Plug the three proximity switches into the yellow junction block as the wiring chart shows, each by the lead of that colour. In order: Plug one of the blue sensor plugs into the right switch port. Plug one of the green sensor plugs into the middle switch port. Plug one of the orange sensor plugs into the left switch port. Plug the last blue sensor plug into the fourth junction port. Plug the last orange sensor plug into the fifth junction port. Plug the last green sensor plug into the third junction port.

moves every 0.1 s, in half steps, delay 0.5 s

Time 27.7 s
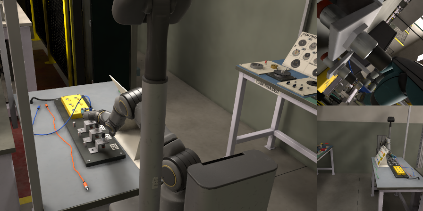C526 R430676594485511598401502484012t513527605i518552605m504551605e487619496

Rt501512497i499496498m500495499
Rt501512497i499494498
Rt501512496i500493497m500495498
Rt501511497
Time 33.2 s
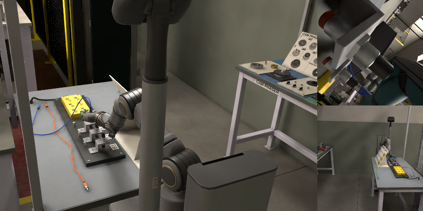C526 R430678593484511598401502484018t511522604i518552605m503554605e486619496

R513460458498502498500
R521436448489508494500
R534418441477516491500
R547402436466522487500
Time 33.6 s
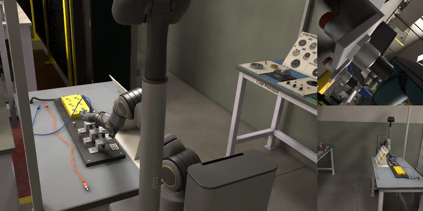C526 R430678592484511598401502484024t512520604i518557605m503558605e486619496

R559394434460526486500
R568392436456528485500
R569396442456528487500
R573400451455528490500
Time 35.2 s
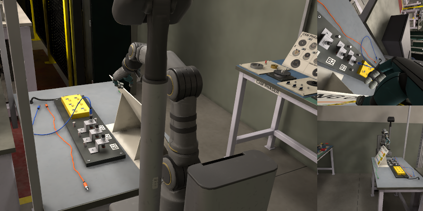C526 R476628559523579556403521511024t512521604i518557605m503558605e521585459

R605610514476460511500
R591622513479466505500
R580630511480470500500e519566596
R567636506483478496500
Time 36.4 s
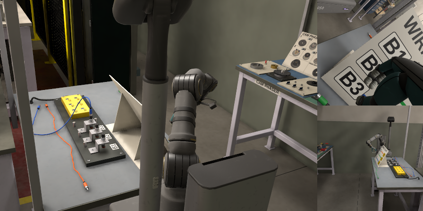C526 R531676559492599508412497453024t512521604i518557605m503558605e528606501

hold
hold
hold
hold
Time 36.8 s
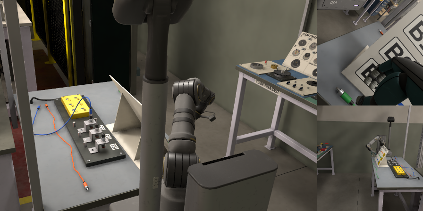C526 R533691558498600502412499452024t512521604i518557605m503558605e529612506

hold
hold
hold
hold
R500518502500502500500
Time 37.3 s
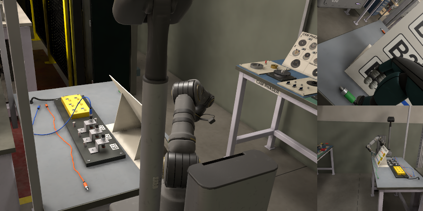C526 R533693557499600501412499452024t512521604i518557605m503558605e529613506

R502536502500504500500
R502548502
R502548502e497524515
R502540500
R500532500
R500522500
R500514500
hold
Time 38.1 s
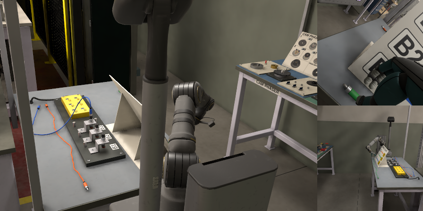C526 R534698557499600501411499454024t512521604i518557605m503558605e529615507

hold
Rt500502500i500499500m500497500
Rt500505500i500497500m500495500
hold
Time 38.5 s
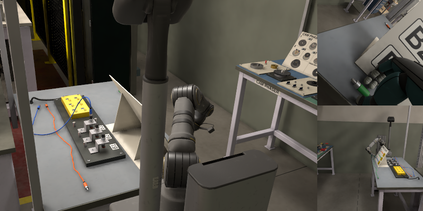C526 R534704557498600501411499454024t512521604i518557605m503558605e529618509

Ri500497500m500495500
R498500500t501505500i500497500m500495500
Rt501505500i500497500m500495500
R498498498i500497500m500495500
R500496498t500505500i500496501m500495500
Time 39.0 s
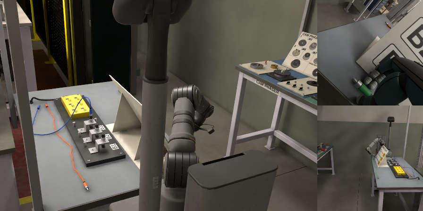C526 R534704557499600501411499454022t512521604i518556605m503556605e529618510

R500490500t500501500m500499500
R500480500i500495500
R500470500t500503499i500498499m500497499
R500462500t501508497i500496498m500496498
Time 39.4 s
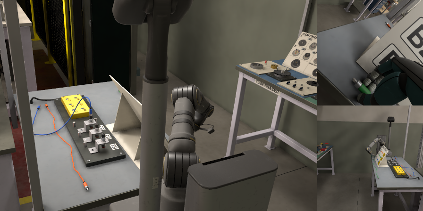C526 R534704558499600501411499454013t513526605i518552605m503550605e529618510

R500458500t501513496i500495498m501494498
R498460500m501495498
R498466498
Rt501510497i499494498
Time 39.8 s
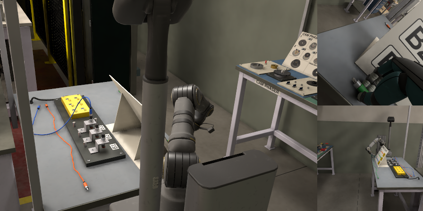C526 R534703557499600501411499454010t513527605i518549606m503548606e529618509

R500490500
hold
hold
hold
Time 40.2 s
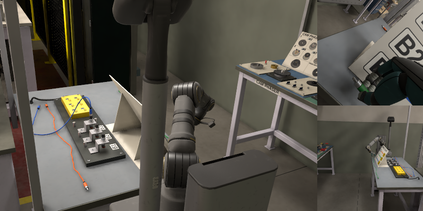C526 R534696557499600501411499454007t513528604i518549605m504547606e529614507

R497476505502500500500
R495452513506502501500
R486422528515506501500
R478406540525512503500
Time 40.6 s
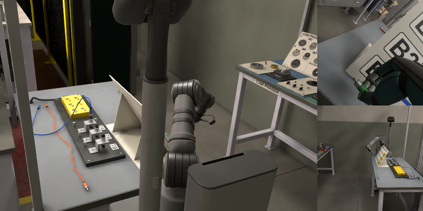C526 R534693557499600501411499454007t513528604i517549605m504547606e529613506

R467388554531514503500
R461380564535514502500
R452376572535514502500e482472473
R449378575536514504500
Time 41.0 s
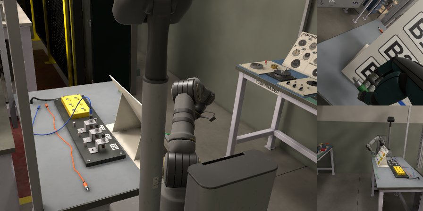C526 R533688559498600503411500454007t513528604i517549605m504547606e528612505

R443380576536512504500
R441384577536512504500
R434388574538510504500
R428394571540510505500
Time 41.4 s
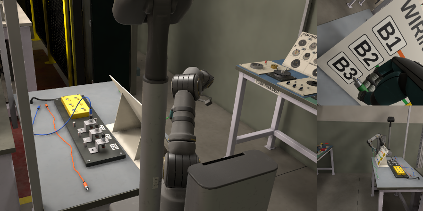C526 R527669569498597522408507462007t513528604i517549605m504547606e527604499

R421398569540510505500
R417402568543510507500
R411406569544510507500
R405408568546510506500
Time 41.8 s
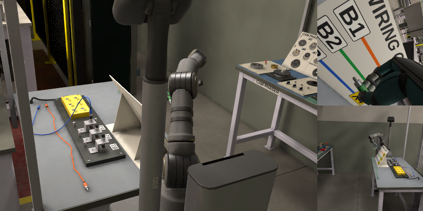C526 R517647583498590543405512472007t513528604i517549605m504547606e524602497

R398408566546510506500
R393410563547508508500
R387416556549508508500
R381420547551508509500
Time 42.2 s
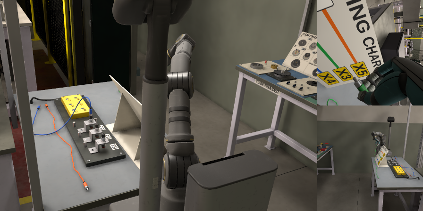C526 R503628596499577563403514481007t513528604i517549605m504547606e521602496

R373428536551510509500
R364440526551510509500
R357456511549512508500
R353472494546512506500
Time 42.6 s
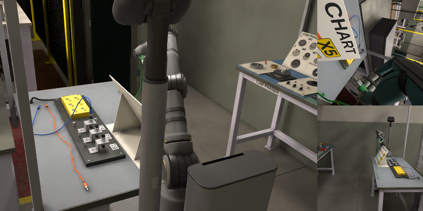C526 R485611607500557582401514490007t513528604i517549605m504547606e516604499

R356500470542514505500
R366528448535514502500
R389560424525514501500t499510497i500494498
R412580409516514498500
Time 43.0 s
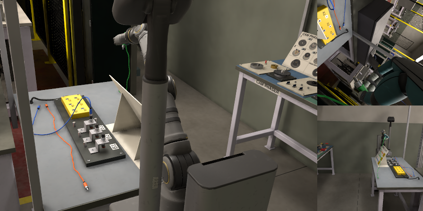C526 R462598613503530595400510500007t513528604i517549605m504547606e507607499

R442598404509512496500e467468415
R465610405505512495500e480474429
R488620410501512494500
R503628413499510494500
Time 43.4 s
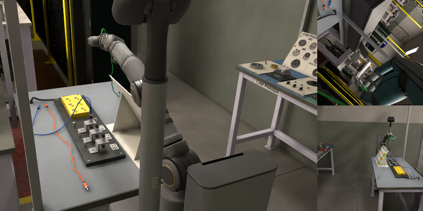C526 R437598607510507599401506510007t514528604i517549605m504547606e496606492

R516634423497510495500
R524638431497508495500
R533640446497508495500
R539640454497508495500
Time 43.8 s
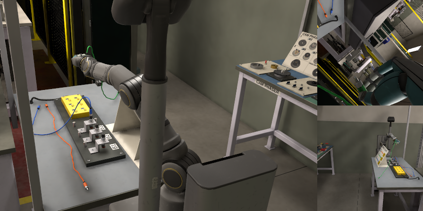C526 R427615590517501598402507517007t513529604i518549605m504547606e489600477

R538632469497506495500t502509498
R535618482
R528596498
R524576507
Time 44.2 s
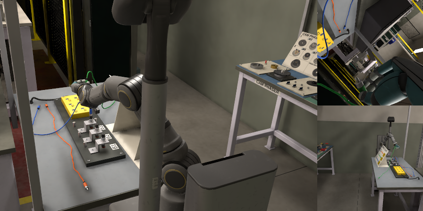C526 R430639576523501597403510522006t512529604i518549605m504547606e489598470

R517552513
R513534512
R506516509
hold
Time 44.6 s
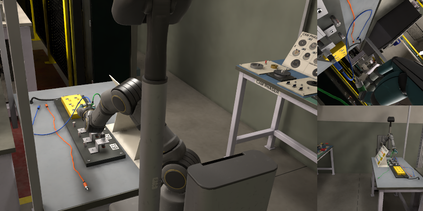C526 R436661571525502597404513525006t513529605i518549605m504546606e484601471

hold
hold
hold
hold
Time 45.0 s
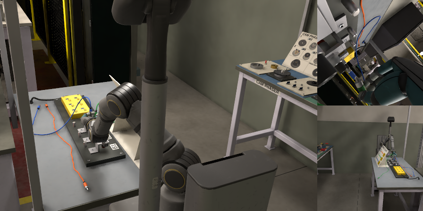C526 R439671572526502597404513525006t513529605i518549605m504546605e480607475

hold
R502500502
hold
hold
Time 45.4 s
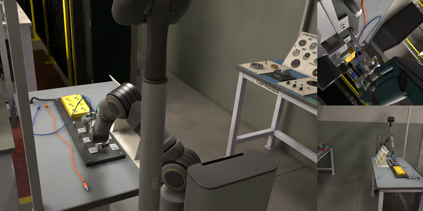C526 R439671573526502597404513525006t513529605i518549605m504546605e480607475

R503504503508500500500
R506510507516500500500t502510497
R508516508523500501500
R508518508523500501500
R507512505516500500500
R505506503
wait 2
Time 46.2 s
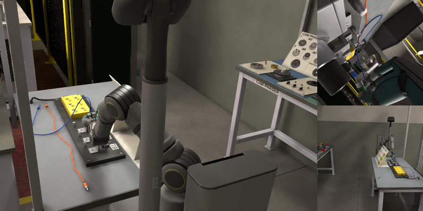C526 R439672573526496597404512526006t513529605i518549605m504546605e478609476

hold
hold
R502502500
R502504500
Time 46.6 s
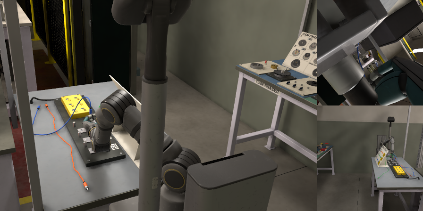C526 R440674574526488596404509527006t513529605i518549605m504546605e475614478

R502506500
R502506502
R502506502
R502508500
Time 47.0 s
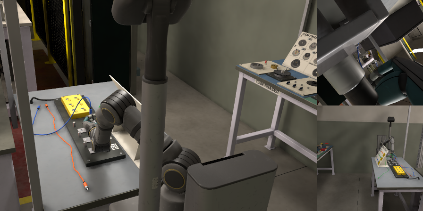C526 R440674574526488596404509527006t513529605i518549605m504546605e475614478

R502508500t501510497m500498499
R502508500
hold
hold
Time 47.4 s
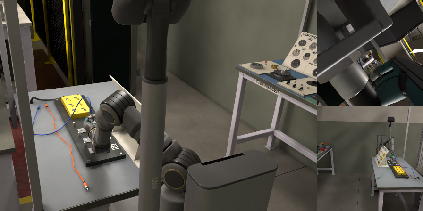C526 R440675574526488596404509527006t514529605i518549606m504545605e475615478

hold
R500504498498500500500t502513496i500491497m500497499
R497504495496500501500t502514495i500490496
R496504493
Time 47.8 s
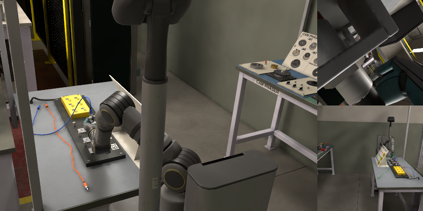C526 R440676574526487596404509527006t513529605i518549606m504545605e474615478

R496506493496500501500m500496498
R499508496496500501500
R500508498
R500510498
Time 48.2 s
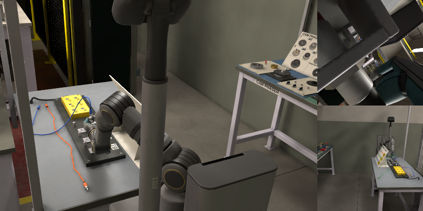C526 R440676574526488596404508527005t513530605i518549606m504546605e474615478

Rt505513496i499492497
R502510500
hold
hold
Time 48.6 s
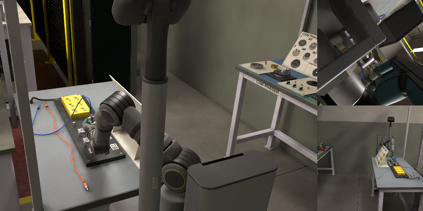C526 R440676573526489596404508527004t511530604i518548605m503546606e474615478

hold
hold
Rt506512495
R502508502
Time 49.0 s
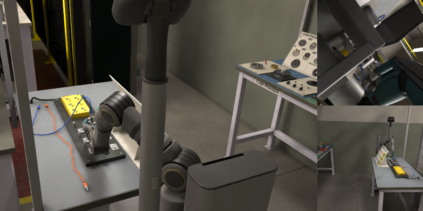C526 R439677573526489596404508527004t511531604i518548605m503546606e474615478

R502510502
R500510502t505505499i499496499m500497499
Rt500501500i499498499m500499499
R503504505
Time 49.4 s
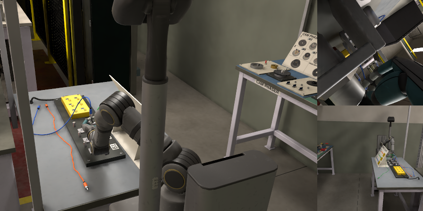C526 R439677573526489596404508527004t511531604i518548605m503546606e474615478

R505498505t500503499i500498499
R505496505t501501500i500499500
Rt501500500i500500501m500500501
R505498505t501499500i500501500m500501500
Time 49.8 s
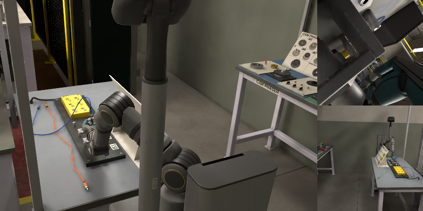C526 R439677572526490596404508527000t513534603i518546604m503544605e474616478

Rt500497500i500502500m500502500
Rt500497500i500503500m500503500
Rt500496500i500503500m500504500
Rt500489501i500509500m500510500
